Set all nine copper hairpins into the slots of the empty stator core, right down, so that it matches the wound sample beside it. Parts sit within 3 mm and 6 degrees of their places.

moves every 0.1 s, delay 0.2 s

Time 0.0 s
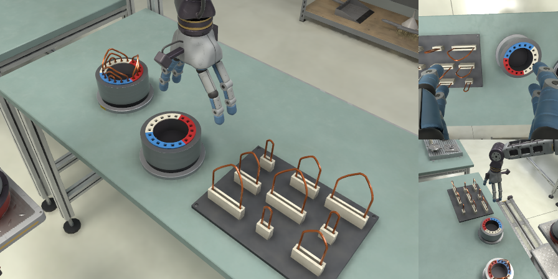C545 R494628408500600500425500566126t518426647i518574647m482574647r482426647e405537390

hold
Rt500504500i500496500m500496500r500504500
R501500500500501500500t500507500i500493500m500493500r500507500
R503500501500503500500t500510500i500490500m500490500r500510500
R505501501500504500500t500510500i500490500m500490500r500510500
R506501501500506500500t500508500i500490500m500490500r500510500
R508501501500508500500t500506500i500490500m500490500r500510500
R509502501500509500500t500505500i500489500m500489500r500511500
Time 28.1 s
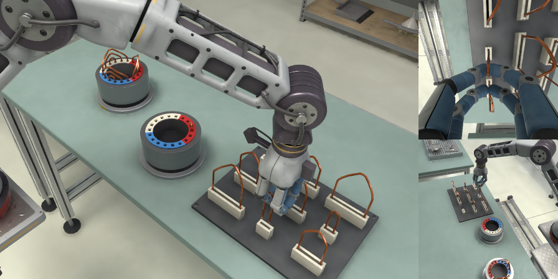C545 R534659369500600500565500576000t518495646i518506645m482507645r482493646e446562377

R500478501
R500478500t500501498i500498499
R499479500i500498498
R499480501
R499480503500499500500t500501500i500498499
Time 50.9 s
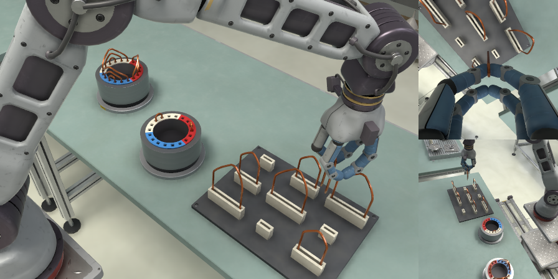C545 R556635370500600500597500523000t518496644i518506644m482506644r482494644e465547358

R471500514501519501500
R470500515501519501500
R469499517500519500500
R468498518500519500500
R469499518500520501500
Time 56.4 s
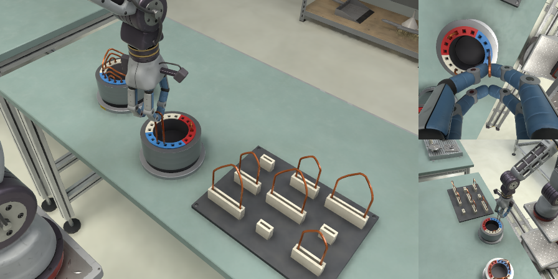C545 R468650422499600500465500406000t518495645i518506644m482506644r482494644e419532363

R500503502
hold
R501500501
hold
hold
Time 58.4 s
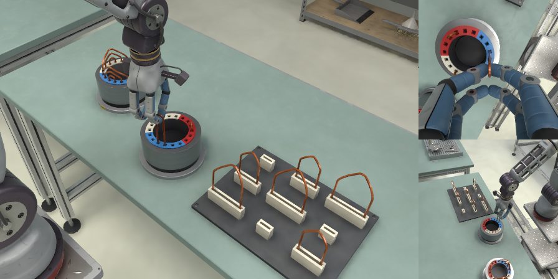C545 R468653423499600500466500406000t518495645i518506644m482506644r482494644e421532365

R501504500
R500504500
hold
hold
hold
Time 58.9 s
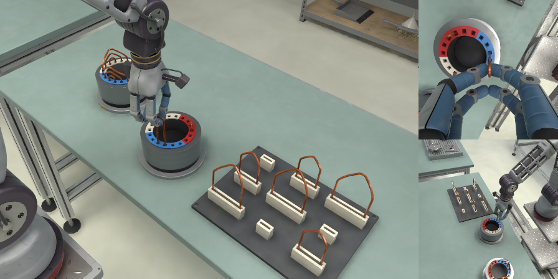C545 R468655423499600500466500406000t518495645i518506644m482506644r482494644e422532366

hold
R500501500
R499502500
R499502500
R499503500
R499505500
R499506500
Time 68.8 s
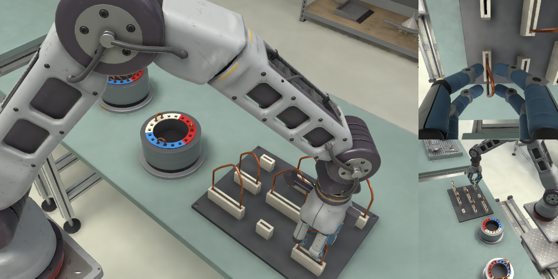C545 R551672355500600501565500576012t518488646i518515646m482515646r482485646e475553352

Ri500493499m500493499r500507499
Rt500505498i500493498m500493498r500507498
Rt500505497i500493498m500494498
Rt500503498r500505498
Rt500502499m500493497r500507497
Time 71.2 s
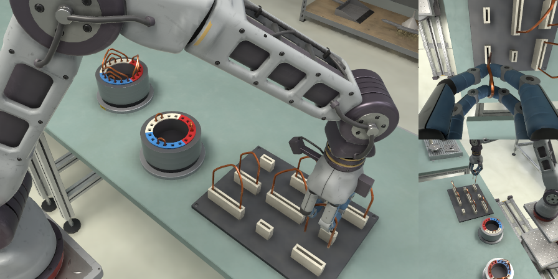C545 R551650355500600501565500576000t518495645i518507644m482504644r482496644e465547352

R496480504500498500500m500496497r500505497
R493483507500497500500r500505498
R491486510500496500500i500496498m500497499r500503499
R489490512500495500500m500497499
R487494514500493500500i500496498r500502499
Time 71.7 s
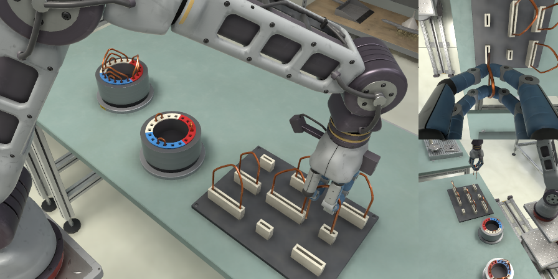C545 R549639357500600501563499577000t518495645i518506645m482504643r482496643e460544352

R485497516500492501500r500503499
R482498519500491501500m500496498
R480499520500491500500r500504498
R479500523500489500500m500494498r500506497
R478500525500488500500
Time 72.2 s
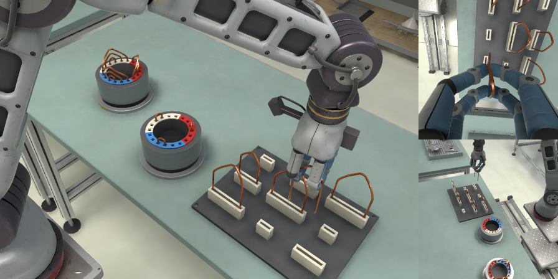C545 R542635365500600500553500585000t518495645i518507645m482504644r482496644e454540355

R476499527500488500500m500496498r500504498
R475499528500487500500m500497498r500503499
R475500528500487500500m500498499r500502499
R474500528501487500500
R473499528501487501500m500496498r500503498
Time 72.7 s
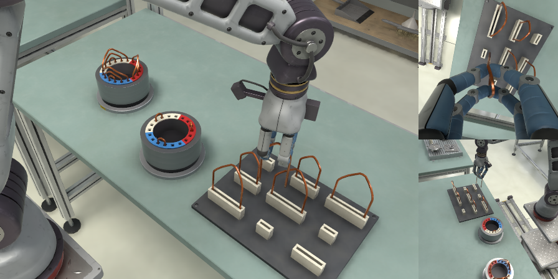C545 R529635378500600500533500595000t518495645i518506644m482504644r482496644e444537358

R473498528500487501500m500494497r500505498
R473498529500486500500
R473498530501486500500m500495498
R474499529501487500500m500497499r500503499
R474499528500487500500
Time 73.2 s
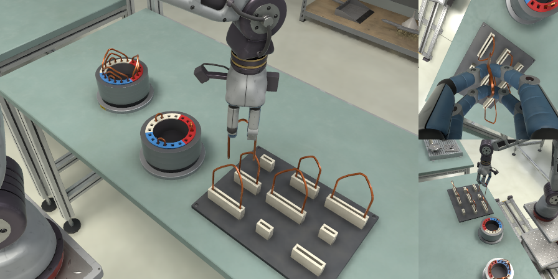C545 R516635392500600500511500599000t518495645i518506645m482504643r482495644e434534360

R473499528500487501500r500503498
R473501528500487501500
R474500528501487500500r500504498
R474500528501487500500m500496498
R474500528500487501500
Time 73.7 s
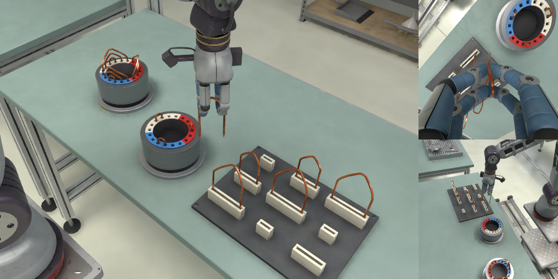C545 R500635409500600500483500599000t518495645i518506644m482504644r482496644e428533362

R475500527500487501500r500505498
R476499526501487500500r500504498
R476499525501488500500
R477501523500489500500m500497499r500502499
R479503522500490501500r500503499
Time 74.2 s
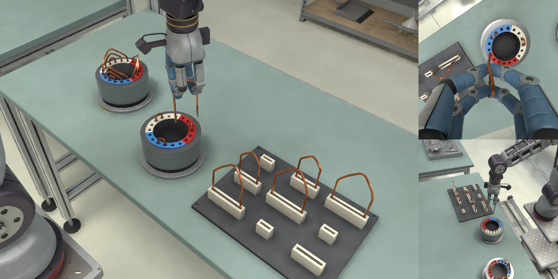C545 R486634423500600500460500592000t518495645i518506644m482504644r482496644e424532364

R481505520500491501500
R484508517501492500500m500497498
R486510514501493500500
R489511513500494500500
R491512510500495500500i500496498m500496498
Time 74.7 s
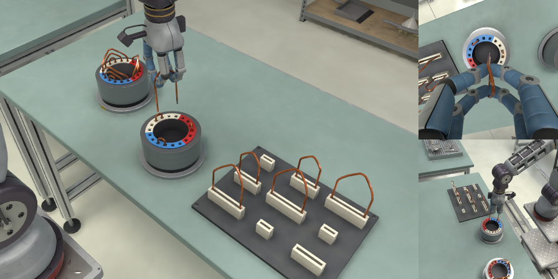C545 R475637435500600500444500583000t518495645i518506645m482504644r482496644e422533367

R493512507500496500500r500504498
R495512505m500495499
R498512504501499501500m500496499
R500511502
R500511500500500500500i500496499m500497498r500503499
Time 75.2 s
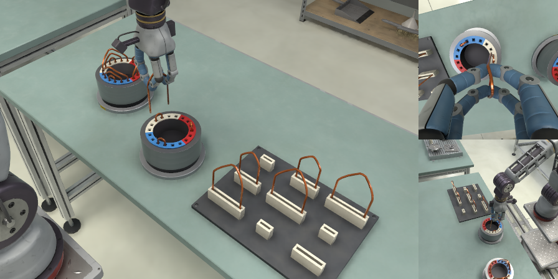C545 R470642439500600500437500578000t518495645i518506644m482504643r482496644e424534372

R500510500
R500509500
R500506500
R500503500i500496498r500503498
Rm500495498r500504497
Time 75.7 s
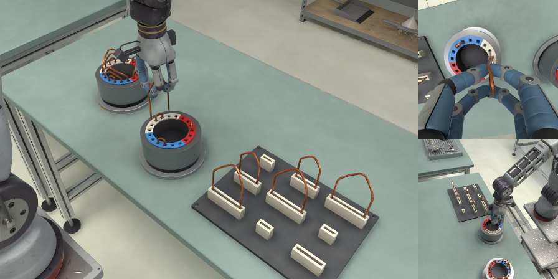C545 R470649440500600500437500578000t518495645i518506645m482504644r482496644e425535374

hold
Rr500505498
Rm500496498r500504499
Rm500498499r500503499
hold
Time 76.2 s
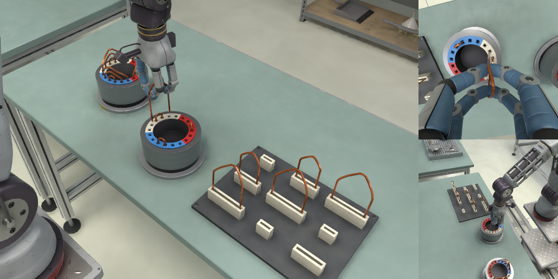C545 R470650440500600500437500578000t518495645i518506645m482504644r482495643e426535375

Rr500502499
R500501501m500497499r500503499
R500502501499499500500
R499502501m500496499r500504499
R499503501498499500500m500496498
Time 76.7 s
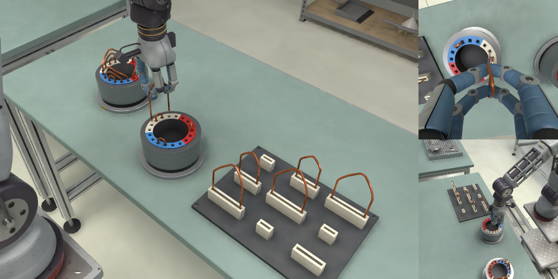C545 R470650440500600500437500578000t518495645i518506644m482504644r482496644e426535375

R499503501m500497498r500503498
R500503502499500501500m500496498
R500502501499500501500
R500502501
R499501500499499500500r500503499
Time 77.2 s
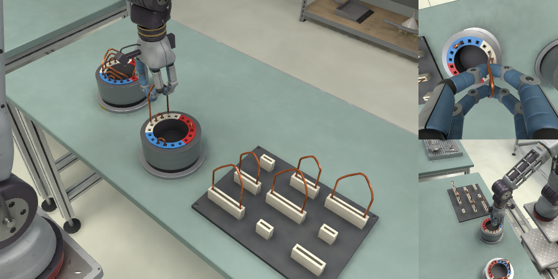C545 R470651441499600498436501577000t518495645i518506645m482504644r482496644e427535377

Rm500498499
R500500500m500497499r500504499
Rm500497498
hold
hold
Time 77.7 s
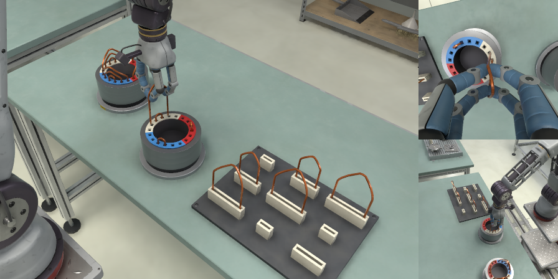C545 R470652441499600496435502576000t518495645i518506644m482504644r482496644e427536378

Rr500503498
Rm500497499r500503499
Rr500503498
Ri500496498
Rm500496498r500503498
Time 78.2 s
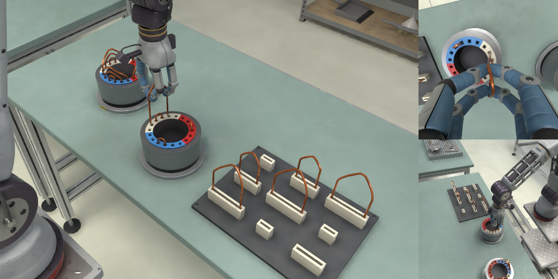C545 R470652441499600496435502576000t518495645i518507645m482506644r482494645e427536378

R500500500500501500500m500495498r500504498
Rm500493497r500506497
R501500499500501500500
Rm500494497r500506498
R501500499500501500500m500496498r500504499
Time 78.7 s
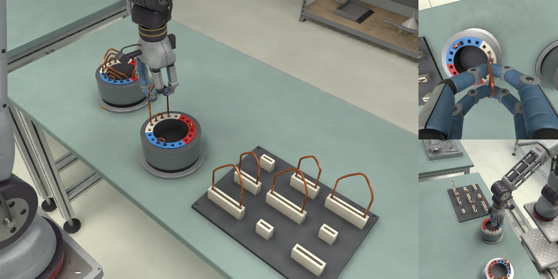C545 R470652441499600496436502577000t518495645i518506644m482504644r482496644e427536378

Rm500498499r500503499
R500501500
R500501500t500503499i500496499m500497499r500503498
R500502500m500496498r500504498
R500502499t500502499m500495498
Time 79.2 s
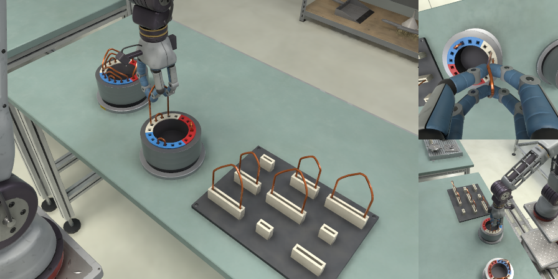C545 R470652441499600496437502577000t518495645i518506644m482504644r482496644e427536378

R500503500t500502499m500496498r500503498
R500502500
R500503500i500496498m500497499r500503499
R500503500m500498499
R501503500r500502499
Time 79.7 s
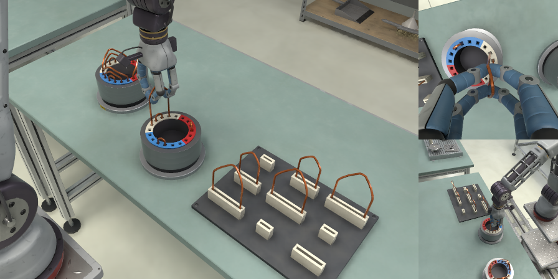C545 R470653440499600496437502577000t518495645i518506645m482504644r482496643e428536378

R500502500r500503499
R500501500m500496498
Rr500503499
Rm500495498r500504498
hold
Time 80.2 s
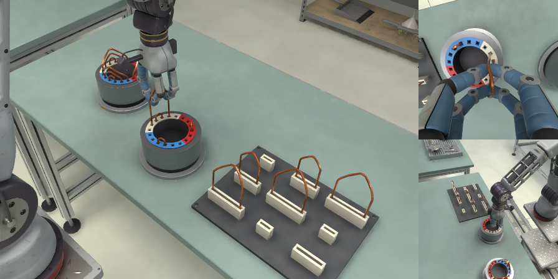C545 R470654440499600496437502577000t518495645i518506645m482504644r482496644e428536379

R500500500
Rm500497499r500503499
R499500501
R499501501m500497498r500504498
R498503501
R498504500m500496497r500505497
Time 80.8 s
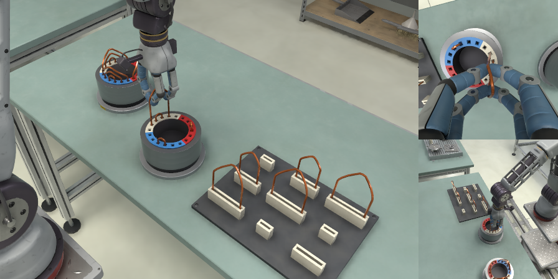C545 R470654441499600496437502577000t518495645i518506644m482504644r482496644e428536379

R498505501m500496498r500504498
R499507501t500503499i500496499m500496499r500503499
R500509501m500497499r500502499
R500509500m500497499r500502499
R500510500m500496498r500503498
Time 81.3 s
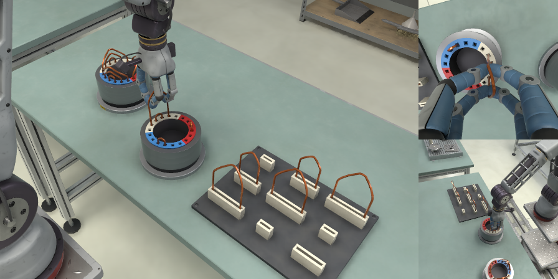C545 R469657441499600496437502577000t518495645i518506645m482504644r482496644e429537380

R500510500r500504499
R500509500i500496498
R500509500
R500509500m500497499
R500509500t501503498r500503498
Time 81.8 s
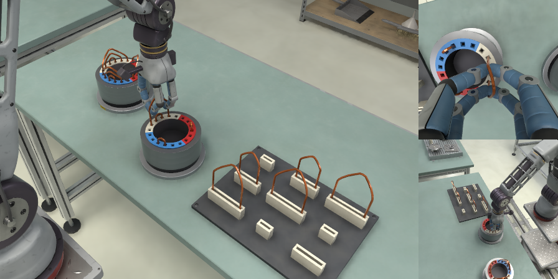C545 R469662441499600496437502577000t518495645i518506645m482504644r482496644e430538383

R500508500m500497499r500503498
R500507500m500497498
R500504500t500504498i500496498m500496498r500503498
R500503500t500505498i500494497
R500502500i500492496r500504499
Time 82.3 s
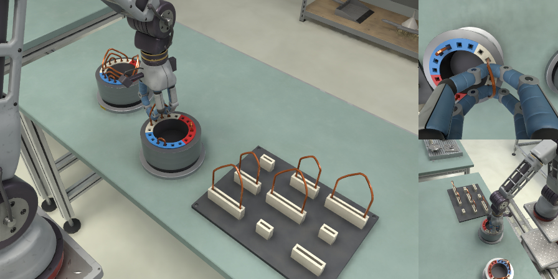C545 R469667441499600496437502577000t519496644i518505644m482504643r482496643e432539386

Rt500504498i500493497m500495498
Rt500503499i500496498m500497499r500504499
Rt500502499r500503499
Ri500496498r500503498
Rt500493501i500506502m500506502r500493502
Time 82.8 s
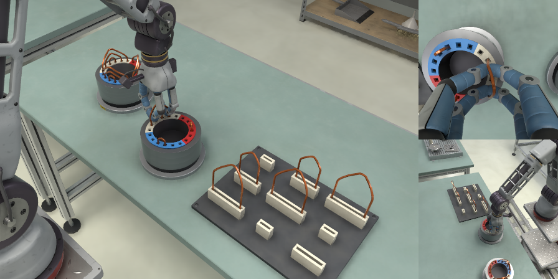C545 R469667441499600496437502577000t518495645i518506644m482505644r482496644e432540386

Rt500490501i500509502m500510502r500490502
Rt500487501i500514502m500515502r500485502
Rt500489501i500512501m500513501r500487501
Rr500492500
Ri500503500m500504500r500497500
Rm500501500
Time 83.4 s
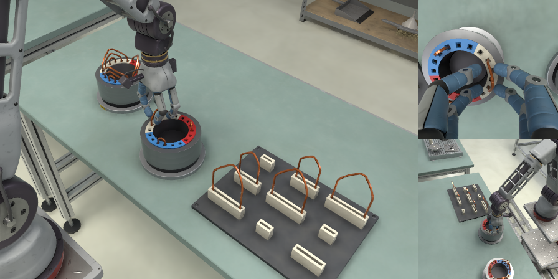C545 R469667441499600496437502577020t518482646i518518646m482518646r482482646e432540386

hold
R500498500t500501500m500499500r500501500
R500495500
R500491500
R500487500
R501484500500501500500
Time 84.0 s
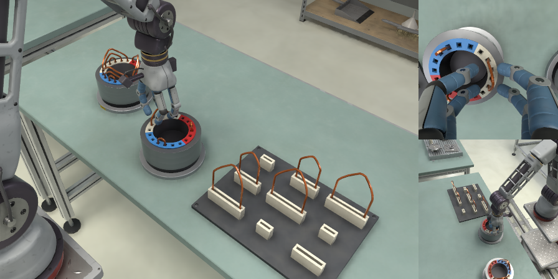C545 R469666441499600496437502577026t518479647i518521647m482521646r482479646e432539386

R502483498500502500500
R505484496500504500500
R508485494500506500500
R512489493500509500500
R515493490500511500500
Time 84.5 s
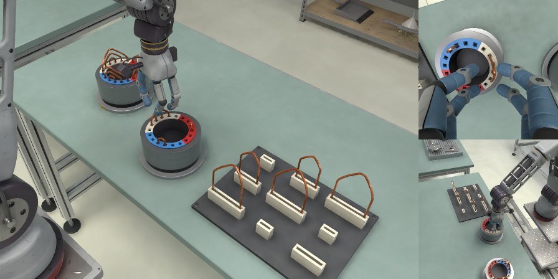C545 R470658440499600497439502579025t518480647i518521647m482521646r482479646e429537381

R518496489500513500500
R520498487501515500500
R523500485501517499500
R525500483500518499500
R525500483500519500500
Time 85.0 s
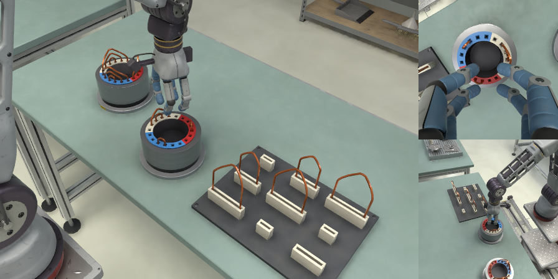C545 R479655435498600498458501591025t518480647i518521647m482521646r482479646e431537377

R525500483500519500500
R524501483500519499500
R524501483500519499500
R525500483500519499500
R526500483500518499500
